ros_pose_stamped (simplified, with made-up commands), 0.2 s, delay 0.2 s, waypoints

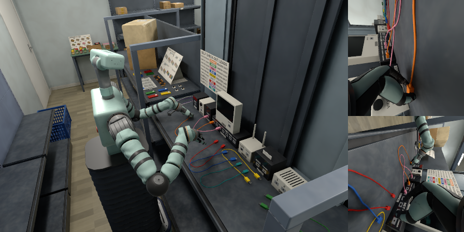R 436 -258 118, 67 -18 -72, 25 97 0, 14, tips 13 21 104, 13 58 106, 6 36 62. L 552 165 11, 63 32 -71, -44 90 0, 9, tips 13 -24 104, 13 -55 106, 5 -37 62. Base. Camera -10 -1087 882, 27 80 -53, 93 -36 -7
right_pose: {position: {x: 0.4361, y: -0.2575, z: 0.1180}, orientation: {x: 0.116, y: 0.920, z: -0.049, w: 0.372}}
right_gripper: {position: 0.0141}
right_thumb: {thumb_x: 0.0128, thumb_y: 0.0206, thumb_z: 0.1043}
right_index: {index_x: 0.0129, index_y: 0.0581, index_z: 0.1055}
right_middle: {middle_x: 0.0055, middle_y: 0.0365, middle_z: 0.0623}
left_pose: {position: {x: 0.5518, y: 0.1649, z: 0.0109}, orientation: {x: -0.209, y: 0.900, z: 0.089, w: 0.372}}
left_gripper: {position: 0.0091}
left_thumb: {thumb_x: 0.0128, thumb_y: -0.0241, thumb_z: 0.1045}
left_index: {index_x: 0.0130, index_y: -0.0549, index_z: 0.1055}
left_middle: {middle_x: 0.0052, middle_y: -0.0366, middle_z: 0.0624}
base: {forward: 0.0000, left: 0.0000, turn_left: 0.000}

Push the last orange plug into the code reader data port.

right_pose: {position: {x: 0.4361, y: -0.2576, z: 0.1180}, orientation: {x: 0.113, y: 0.920, z: -0.049, w: 0.372}}
right_gripper: {position: 0.0148}
right_thumb: {thumb_x: 0.0131, thumb_y: 0.0204, thumb_z: 0.1043}
right_index: {index_x: 0.0127, index_y: 0.0590, index_z: 0.1046}
right_middle: {middle_x: 0.0055, middle_y: 0.0367, middle_z: 0.0616}
left_pose: {position: {x: 0.5517, y: 0.1652, z: 0.0117}, orientation: {x: -0.209, y: 0.900, z: 0.089, w: 0.372}}
left_gripper: {position: 0.0000}
left_thumb: {thumb_x: 0.0127, thumb_y: -0.0268, thumb_z: 0.1036}
left_index: {index_x: 0.0130, index_y: -0.0499, index_z: 0.1055}
left_middle: {middle_x: 0.0052, middle_y: -0.0370, middle_z: 0.0617}
base: {forward: -0.0001, left: -0.0004, turn_left: -0.001}
